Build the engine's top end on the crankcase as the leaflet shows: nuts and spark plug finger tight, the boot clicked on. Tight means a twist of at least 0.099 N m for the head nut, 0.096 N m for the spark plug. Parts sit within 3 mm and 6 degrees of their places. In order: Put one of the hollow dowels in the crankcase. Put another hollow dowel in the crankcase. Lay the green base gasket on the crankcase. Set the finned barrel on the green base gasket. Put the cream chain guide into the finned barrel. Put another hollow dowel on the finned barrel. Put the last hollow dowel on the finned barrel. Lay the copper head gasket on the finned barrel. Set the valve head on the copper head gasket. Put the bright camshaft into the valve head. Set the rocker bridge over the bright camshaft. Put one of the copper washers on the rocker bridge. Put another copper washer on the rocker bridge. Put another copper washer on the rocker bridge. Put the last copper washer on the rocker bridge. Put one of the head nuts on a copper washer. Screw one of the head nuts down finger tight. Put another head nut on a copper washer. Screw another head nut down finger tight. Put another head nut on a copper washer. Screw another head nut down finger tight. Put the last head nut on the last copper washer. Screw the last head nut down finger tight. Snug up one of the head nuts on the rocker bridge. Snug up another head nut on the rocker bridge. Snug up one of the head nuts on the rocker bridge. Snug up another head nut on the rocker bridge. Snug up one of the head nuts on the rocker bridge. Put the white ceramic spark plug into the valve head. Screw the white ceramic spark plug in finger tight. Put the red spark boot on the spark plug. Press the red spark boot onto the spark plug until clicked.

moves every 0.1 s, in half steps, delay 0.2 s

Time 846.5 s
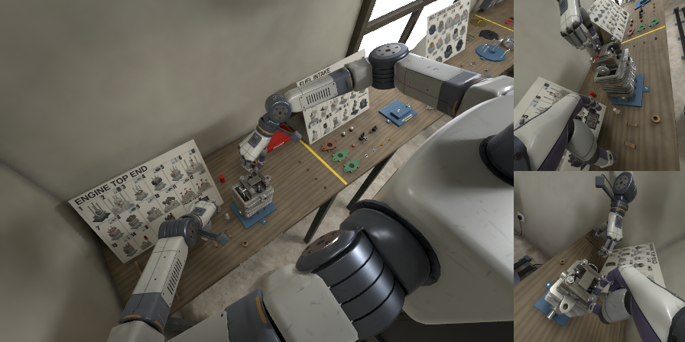C558 R492683367500600500423500436002t523535624i521559623m507544574r490540566l479539560e584610401 L456697321500600500478500403082t515502624i524405625m506405625r490460566l478461559e448612225

R499500499t502529486
Rt503528487
Rt505526488i499484494
Rt506525488i498483493
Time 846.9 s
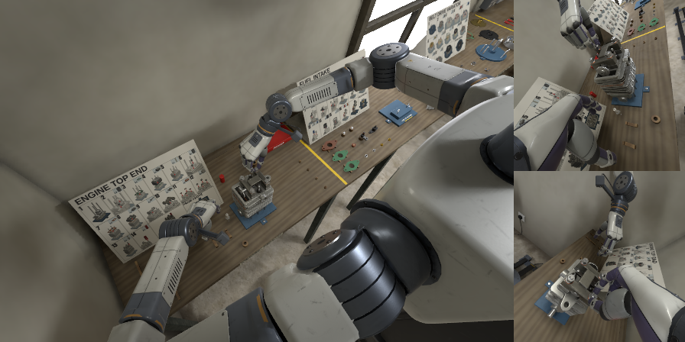C558 R492683368500600500423500436000t523539624i522561624m507544574r490540566l479539560e585610401 L456697321499600500478500403082t515502624i524405625m506405625r490460566l478461559e448612225

Rt507525488
hold
hold
R497500494500520500500
R499500496500540500500
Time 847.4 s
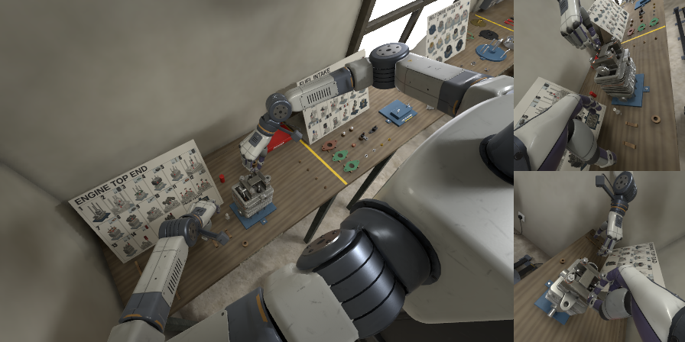C558 R492683368500600500423500436000t525539624i522561624m507544574r490540566l479539560e585610401 L456697321499600500478500403082t515502624i524405625m506405625r490460566l478461559e448612225

R499500496500552500500
R499500496499550501500
R496500496499534501500
R496500496499518501500
